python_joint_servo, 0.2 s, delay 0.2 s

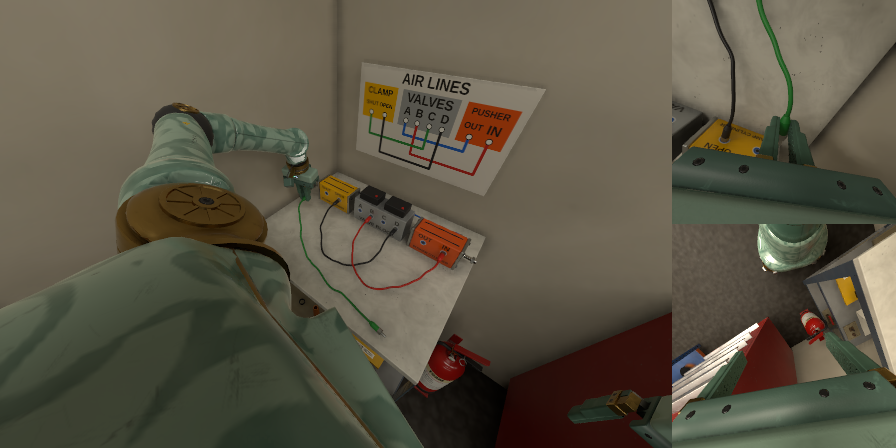R joints 104 36 -108 118 -115 91 -127, 388 -134 185, 0 0 -100, 0 100 0, 110. L joints 67 92 -89 76 115 -68 34, 325 673 90, 10 5 -99, -53 85 -1, 13. Torso joints 404. Base. Head 59 45. Camera 87 70 584, 37 61 -70, 85 -52 0
right.servo_j([1.819, 0.635, -1.878, 2.058, -2.007, 1.583, -2.214])
right.gripper.move(0.110)
left.servo_j([1.167, 1.607, -1.556, 1.330, 2.008, -1.188, 0.587])
left.gripper.move(0.013)
torso.move(0.404)
base.move(0.000, 0.000, 0.000)
head.move(1.024, 0.781)

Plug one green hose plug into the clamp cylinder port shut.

right.servo_j([1.810, 0.634, -1.882, 2.055, -2.013, 1.576, -2.211])
left.servo_j([1.187, 1.368, -1.614, 0.999, 2.104, -1.156, 0.232])
left.gripper.move(0.000)
torso.move(0.408)
head.move(1.023, 0.780)
